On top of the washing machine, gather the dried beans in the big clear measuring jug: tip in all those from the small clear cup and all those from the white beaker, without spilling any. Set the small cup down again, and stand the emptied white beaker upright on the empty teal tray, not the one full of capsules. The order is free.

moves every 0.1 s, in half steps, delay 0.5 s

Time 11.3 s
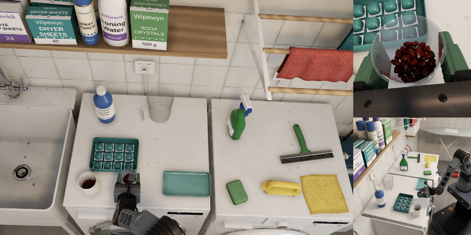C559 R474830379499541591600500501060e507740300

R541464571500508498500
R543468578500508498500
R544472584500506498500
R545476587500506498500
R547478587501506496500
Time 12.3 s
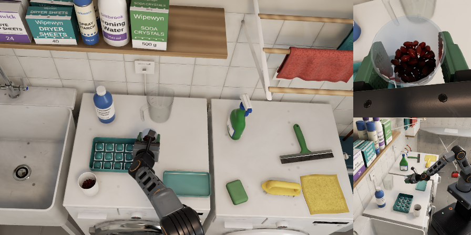C559 R494810414511541591599497490060e519739306

R539496579500500492500
R536498574500498492500
R533500569498498491500
R527502562498498491500
R520502554500498492500
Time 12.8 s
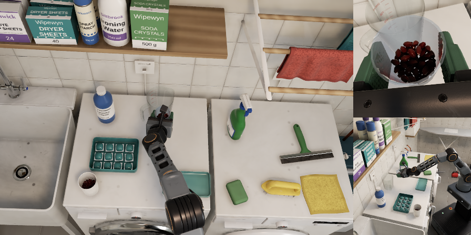C559 R506806438516541590599491487060e521747319

R516502547500496492500
R515502541498496491500
R511502533497498493500
R508500527499498494500
R504500517
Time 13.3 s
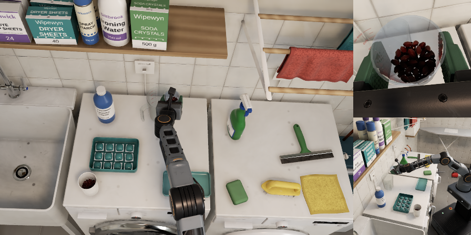C559 R515806456518541589598484488060e524759331

R504500511500498498500
hold
hold
hold
hold
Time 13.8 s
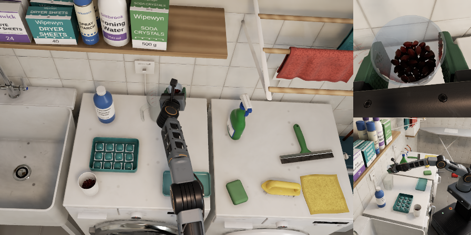C559 R519807466519541589597477490060e525770338

hold
hold
R500500500499498494500
R501500502497496487500
R501500504496492483500
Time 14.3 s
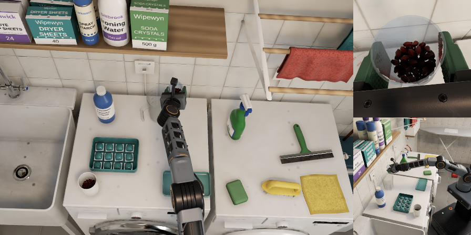C559 R519807466518541589597477491060e525771339

R503500505495490478500
R503502505496488472500
R503502505495486470500
R501500504495486470500
R501498504497488470500
R497498505497488470500
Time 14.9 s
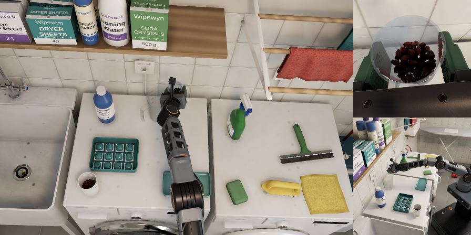C559 R519807467518541589595469495060e525772340

R497500505495486470500
R497500503495486470500
R499500504497488470500
R497498505498488473500
R497498505498490473500
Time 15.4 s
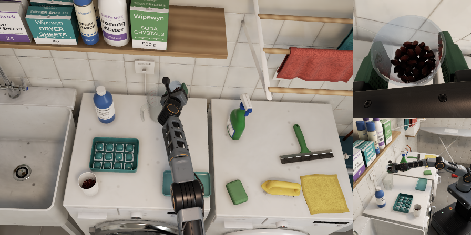C559 R520807468519540590583445507060e525774341

R497496503500490475500
R495498503499490477500
R497498503499492479500
R497498503498494481497
R497500503499494485500
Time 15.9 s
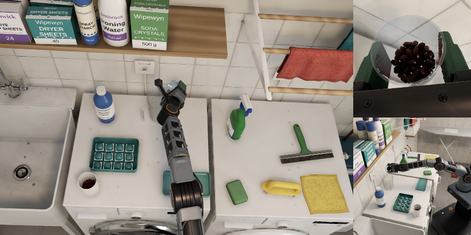C559 R519807469519538590564426518060e525776341

R497500503499494487500
R498500501499496487500
R498498501501496488500
R498500501500496490500
R500500502500496490500
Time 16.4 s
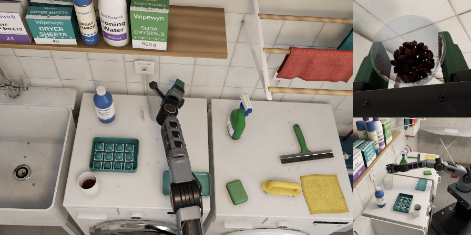C559 R518806470519535591546414524060e524777342

R498500501498498489500
R496500501498498489500
R496500501500496490500
R498502501500496490500
R500502500498496489500
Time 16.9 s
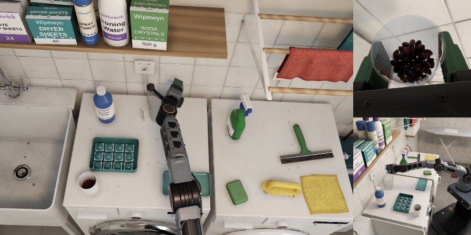C559 R517807471519534592535410526060e524778342

R498502501498496489500
R498500501500496490500
R496500501500496490500
R496502499500498490500
R496502499500498490500
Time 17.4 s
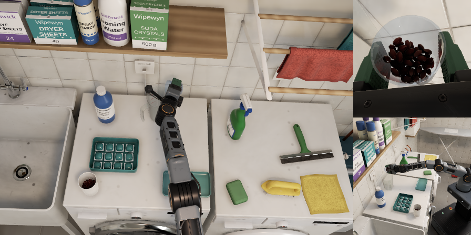C559 R517807471520532593525407527060e523779342

R496500501498496489500
R498498501498496489500
R498500501500496490500
R496500501500498490500
R496500501500498490500
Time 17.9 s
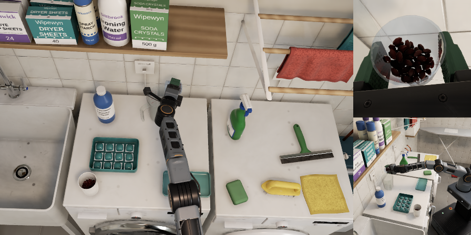C559 R516807472520531593515405528060e523780342

R496498499500496490500
R498498500500496490500
R498498501500498490500
R496500501501498488500
R496500501501496488500
